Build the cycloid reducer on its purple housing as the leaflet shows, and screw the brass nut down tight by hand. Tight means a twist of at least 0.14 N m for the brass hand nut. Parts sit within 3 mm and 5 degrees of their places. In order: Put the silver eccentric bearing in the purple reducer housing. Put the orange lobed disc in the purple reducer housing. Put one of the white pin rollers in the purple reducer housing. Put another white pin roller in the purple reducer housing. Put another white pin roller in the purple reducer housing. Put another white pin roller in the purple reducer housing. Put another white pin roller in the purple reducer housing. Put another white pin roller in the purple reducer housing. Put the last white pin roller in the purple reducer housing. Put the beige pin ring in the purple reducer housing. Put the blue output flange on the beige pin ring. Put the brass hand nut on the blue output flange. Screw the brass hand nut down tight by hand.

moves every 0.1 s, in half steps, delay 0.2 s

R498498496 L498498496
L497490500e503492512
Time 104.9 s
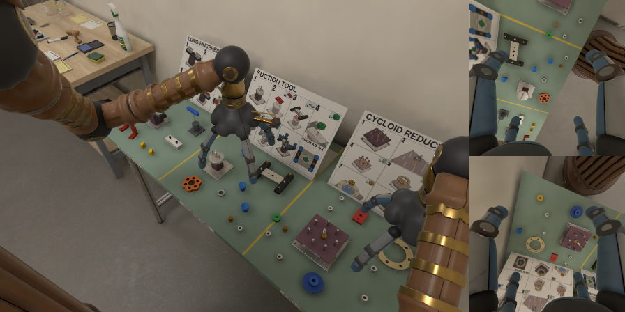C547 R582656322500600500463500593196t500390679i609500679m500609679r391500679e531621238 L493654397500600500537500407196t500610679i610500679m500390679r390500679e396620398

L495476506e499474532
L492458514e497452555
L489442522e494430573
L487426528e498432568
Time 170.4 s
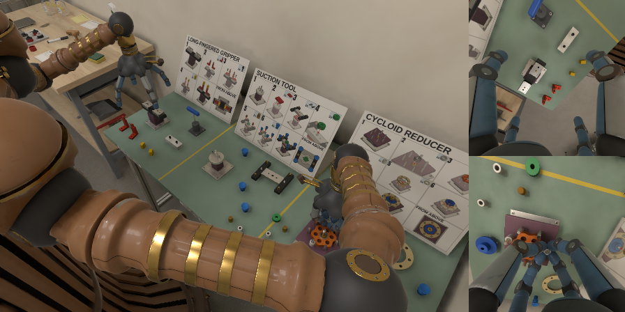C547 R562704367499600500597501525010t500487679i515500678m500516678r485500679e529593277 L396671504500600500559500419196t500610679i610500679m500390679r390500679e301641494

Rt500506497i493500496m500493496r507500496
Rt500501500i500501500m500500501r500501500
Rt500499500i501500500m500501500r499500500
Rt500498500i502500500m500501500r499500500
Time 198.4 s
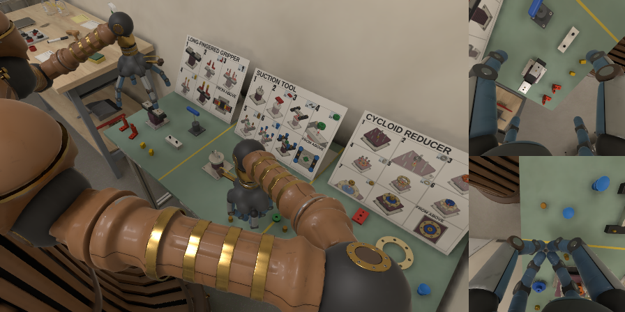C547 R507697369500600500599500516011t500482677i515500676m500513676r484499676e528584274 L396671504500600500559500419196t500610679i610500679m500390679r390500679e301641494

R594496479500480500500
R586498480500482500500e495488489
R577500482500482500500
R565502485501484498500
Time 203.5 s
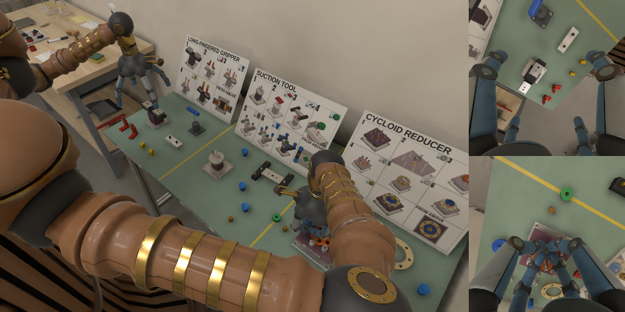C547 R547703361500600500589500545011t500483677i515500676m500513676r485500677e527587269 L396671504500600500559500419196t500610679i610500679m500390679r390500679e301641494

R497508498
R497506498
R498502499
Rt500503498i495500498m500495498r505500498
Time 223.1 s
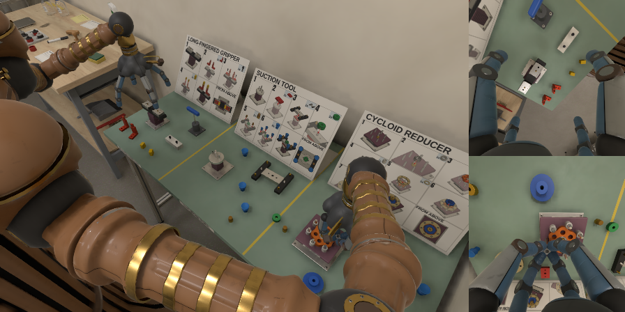C547 R565698350500600500498500600010t500486679i515500678m500515679r485500679e524586263 L396671504500600500559500419196t500610679i610500679m500390679r390500679e301641494

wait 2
R500502497
R500504497
R501504498e504500508
R501506498
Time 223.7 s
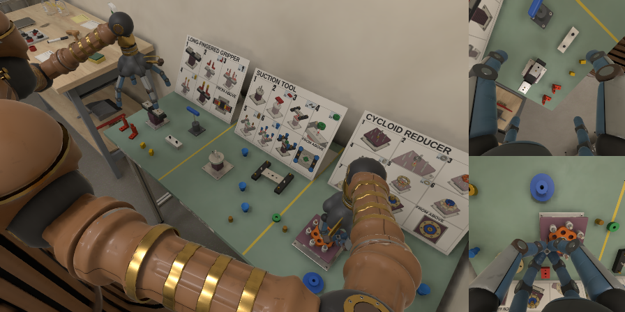C547 R565698350500600500498500600010t500486679i515500678m500515679r485500679e524587263 L396671504500600500559500419196t500610679i610500679m500390679r390500679e301641494

R498508499
R497510498
R498508499
R498508499
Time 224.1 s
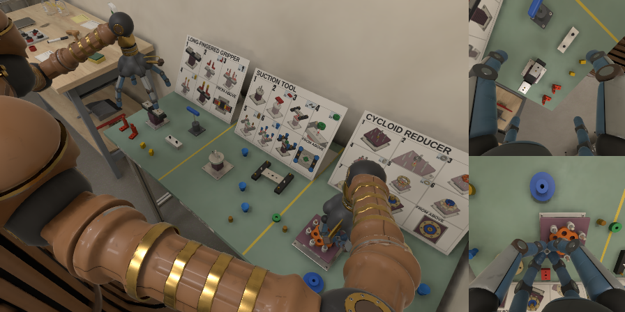C547 R565700350500600500498500600010t500486679i515500678m500515679r485500679e524587263 L396671504500600500559500419196t500610679i610500679m500390679r390500679e300641493

R498508499
R498508499
R498508499m499484491
R498508499
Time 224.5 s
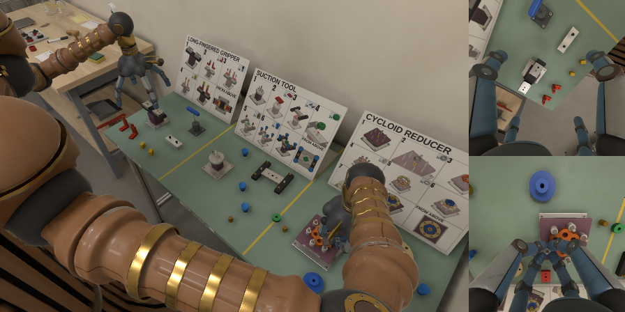C547 R565702350500600500498500600010t500486679i515500678m500515679r485500679e524589263 L396671504500600500559500419196t500610679i610500679m500390679r390500679e300641493

R498508499
R498510499
R498510499
R498506499
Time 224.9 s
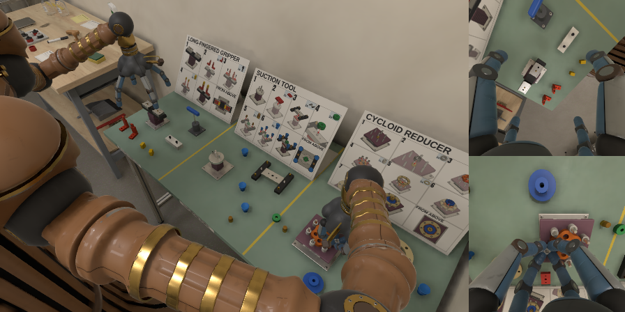C547 R565705350500600500498500600010t500486679i515500678m500515679r485500679e524591264 L396671504500600500559500419196t500610679i610500679m500390679r390500679e300641493

R500504497
Rt500506497i493500496m500492496r508500496
Rt500499500i499500500m500499500r501500500
R500502497i501500500m500501500r499500500
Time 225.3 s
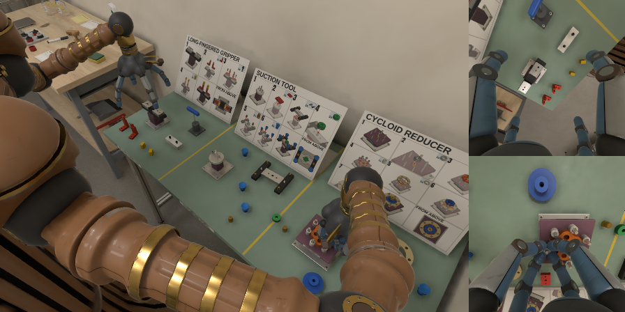C547 R565705350500600500498500600010t500485679i515500679m500515679r485499679e524591264 L396671504500600500559500419196t500610679i610500679m500390679r390500679e300641493

Rt500499500i501500500m500502500r498500500
Rt500499499i502500499m500503500r498500499
Rt500498499i503500499m500504500r497500499
Rt500493499i508500500m500508500r494501500
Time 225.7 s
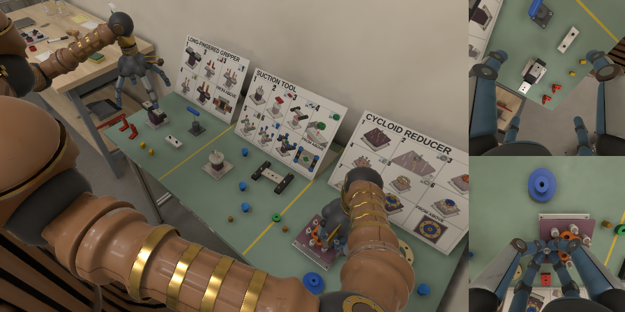C547 R565705350500600500498500600014t500483680i517500679m500516679r483499679e524591264 L396671504500600500559500419196t500610679i610500679m500390679r390500679e301641493

Rt500494500i508501500m499509501
Rt500496500i506501501m499509501
Ri504500501r499500500
Rm499505502
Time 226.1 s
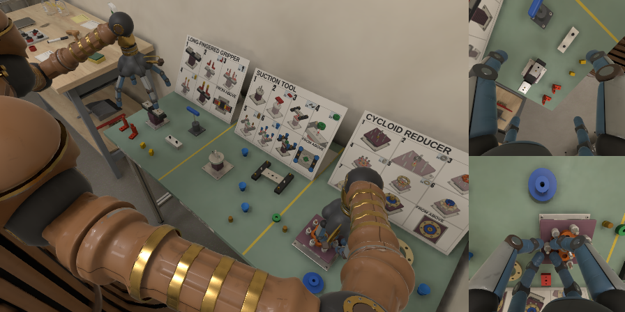C547 R565705350500600500498500600026t500477679i523501678m500522678r477500679e524591264 L396671504500600500559500419196t500610679i610500679m500390679r390500679e300641493

R498496499i503499502m499504502
Rm499503502
hold
Ri501498501m499501501
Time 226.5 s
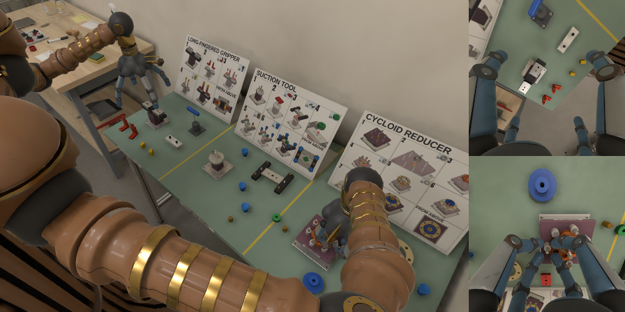C547 R565705350500600500498500600030t500477679i525501679m500526679r477500679e524591264 L396671504500600500559500419196t500610679i610500679m500390679r390500679e300641493

Rm499500501
Rm499499500
R498492499i500498500
R498478499m499499500
R498464499m499498500
R497456498i498501499
R497458498498500499500m500498499
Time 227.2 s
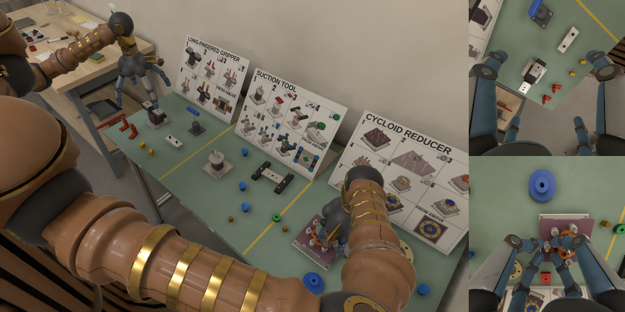C547 R565702350500600500498500600029t500477679i525499680m500525680r477500679e524589263 L396671504500600500559500419196t500610679i610500679m500390679r390500679e300641493

R498468499e503478507
R498482499
R497492500m501500500
hold
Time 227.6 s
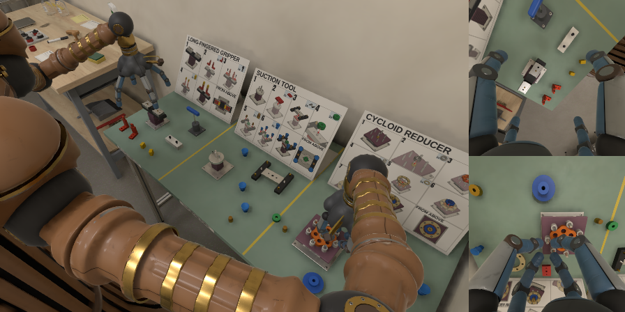C547 R565694350501600499498501600026t500477679i523500679m499522679r477500679e523584262 L396671504500600500559500419196t500610679i610500679m500390679r390500679e301641494

hold
Rm500501500r499500500
Rt500488504i517500506m500513504r483500506
Rt500461508i560500508m500541508r440500508
Rt500438506i599500492m500564506r408500496
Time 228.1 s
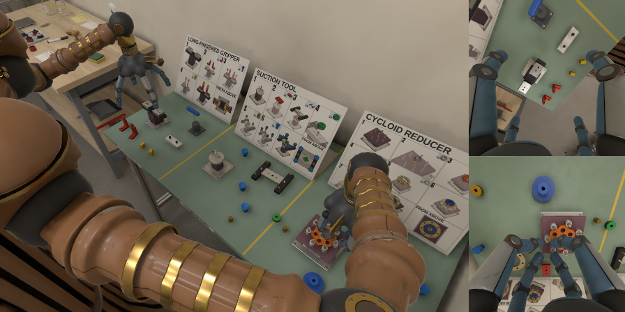C547 R565694350500600499498501600027t500476679i524500679m500523679r477500679e523584262 L396670504500600500559500419196t500610679i610500679m500390679r390500679e301641494

Rt500437499i594500479m500566498r406500479
Rt500454493m500551492r440500477
Rt500472492i525500485r472500485
Ri514500490r484500489
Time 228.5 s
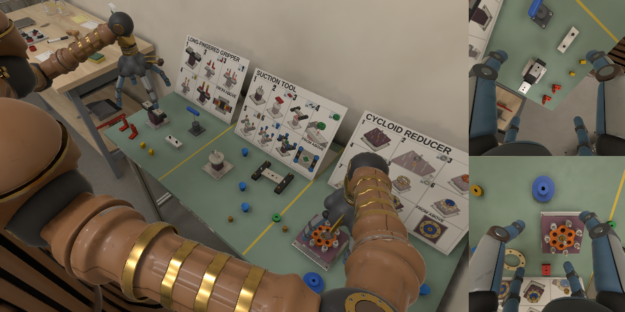C547 R565694350500600499498501600163t500408685i624500674m500590685r380500675e523584262 L396671504500600500559500419196t500610679i610500679m500390679r390500679e301641494

Ri511500491r488500490
Rr492500493
R501498498501502498500t500509500m500498499
R508492496501516498500t500515500i501500499m500492499
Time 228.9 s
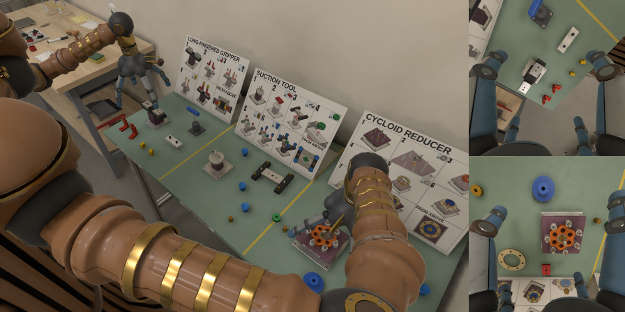C547 R565694350500600499498501600196t500388679i644500659m500609679r357500660e523584262 L396671504500600500559500419196t500610679i610500679m500390679r390500679e301641494

R517488493500534500500t500513500m500489499
R526490492500552500500t500509500m500489500e504502508
R531494491500564500500t500506500m500488500e506502512
R534496490500570500500m500488500e505500511
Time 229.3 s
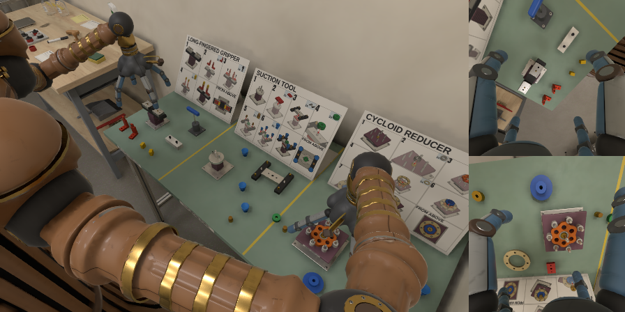C547 R568692349501600500517500599177t500403679i646500658m500599679r354500658e523584262 L396671504500600500559500419196t500610679i610500679m500390679r390500679e301641493

R534496490501570498500t500505500m500488500e505502511
R533496489501570498500t500506500m500488500e506506512
R533494489500570500500t500507500m500488500e506506512
R531498488500570500500t500508500m500488500e505506511
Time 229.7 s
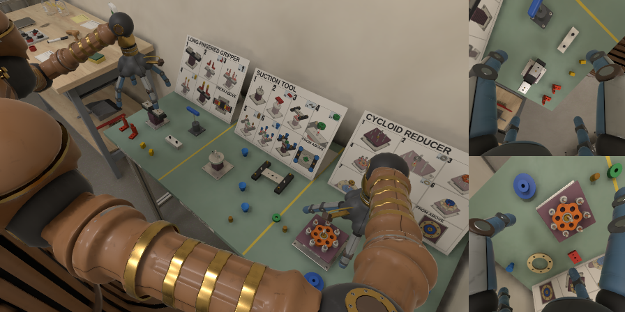C547 R576692347501600499565500576156t500410679i646500658m500585679r354500657e524584264 L396671504500600500559500419196t500610679i610500679m500390679r390500679e301641494

R531500488501570498500t500508500m500488500e505506511
R533498489501568498500t500508500m500488500e508508516
R534496490500568500500t500508500m500488500e507502517
R531500491500570500500t500508500m500488500
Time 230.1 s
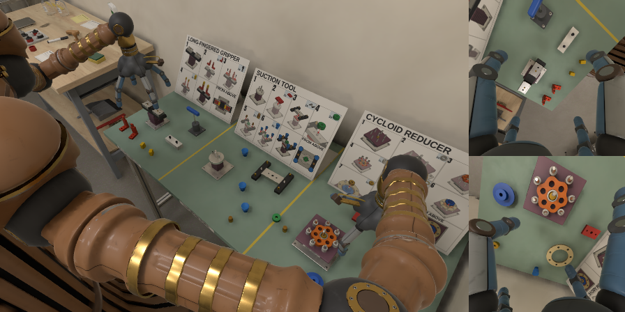C547 R584692344500600500595500530131t500420679i646500658m500571679r354500657e525585266 L396671504500600500559500419196t500610679i610500679m500390679r390500679e300640493

R533500489500570497500t500508500m500488500
R533496489500570497500t500511500m500488500e509506519
R533500489500570500500t500512500m500488500e508506520
R531502491500570500500t500512500m500488496e510508524
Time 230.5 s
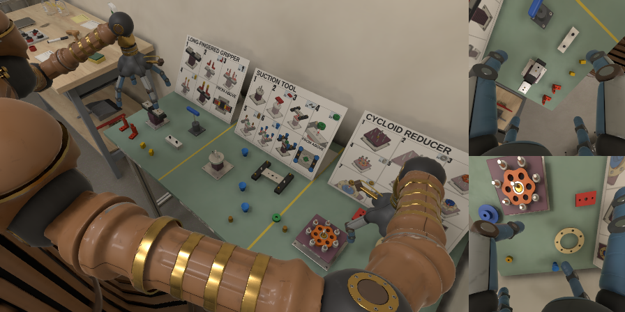C547 R591691342500600499597500476107t500430679i646500658m500556679r354500657e526586269 L396670504500600500559500419196t500610679i610500679m500390679r390500679e300641493

R531502491500570497500t500512500m500488491e508506520
R531502491500568497500t500512500m500489488e510506524
R531504491501568498500t500512497m500488488e510510524
R530508489501570498500t500512492m500489493e510514524
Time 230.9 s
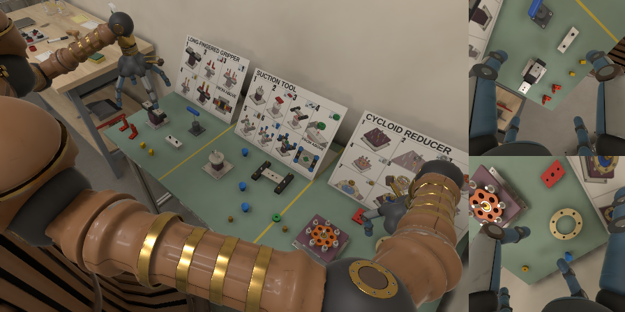C547 R599692340500600499570500428075t500446679i646500658m500540672r354500657e528587273 L396670504500600500559500419196t500610679i610500679m500390679r390500679e300641493

R530510489500570500500t500511490m500495497e507516525
R527516490500570500500t500510489m500497499e509518529
R526520492498566499500t500512491m500497499e506522526
R520530492500548497500t500510495e507526525
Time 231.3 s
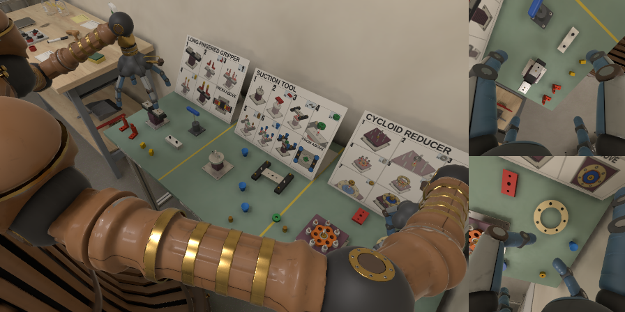C547 R606695338499600500522500402049t500462670i646500658m500530664r354500657e530590278 L396671504500600500559500419196t500610679i610500679m500390679r390500679e300641493

R514538495500528497500t500503501m500498499e505528524
R505536496500514497500t500496503i497500503m500495498r503500503e504528518
R500526497t500496499i500501500m500499500r500501500e503522512
R498512499t500501497i500500499r500500499e501512508
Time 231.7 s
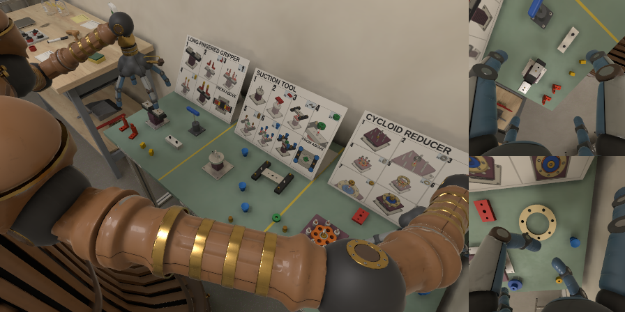C547 R611702337499600500489500401037t500471665i646500658m500527663r354500657e530595281 L396671504500600500559500419196t500610679i610500679m500390679r390500679e300641493

R498502499500498500500t500506497e502504511
Rt500505499i504500497r497500497e503504512
Ri505500496
R497500500t500501500i504500496r496500496
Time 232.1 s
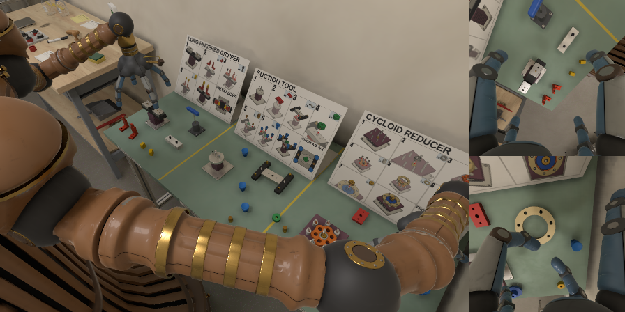C547 R611705337500600500489500401035t500472663i642500661m500526662r358500661e531596282 L396670504500600500559500419196t500610679i610500679m500390679r390500679e300641493

R496514499t500501499i499500500m500498499r497500497
R497532498t500501500i500499500m500500501
R498552496501500498500i501500500r497500497
R500560497m500501501
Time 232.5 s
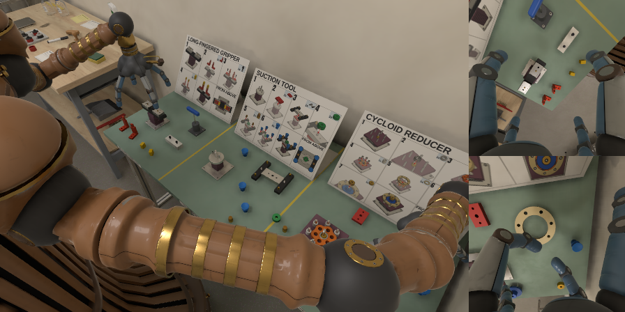C547 R610708337499600500489500401032t500474662i645500658m500525662r359500662e531599283 L396671504500600500559500419196t500610679i610500679m500390679r390500679e300641493

R498556499r497500497
R498544499r497500497e499532522
R496530499r497500497e502518518
R496518499i502500498r497500497
